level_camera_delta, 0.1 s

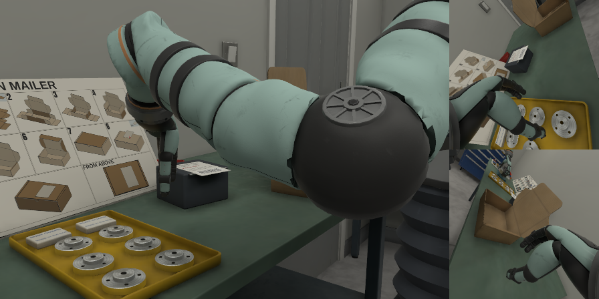R 442 109 1205, -20 98 -6, -93 -21 -29, 44, tips 13 11 105, 18 68 105, 4 67 105. L -83 153 595, 0 100 -1, 7 -1 -100, 67, tips 13 0 104, 18 -79 105, 3 -79 105. Base. Camera 276, 0 18 98, 100 0 0

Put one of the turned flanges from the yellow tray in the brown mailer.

R500500500500500500499t500500500i501500500m500500500 L509538489501512500500t500501500i500499500m500500500
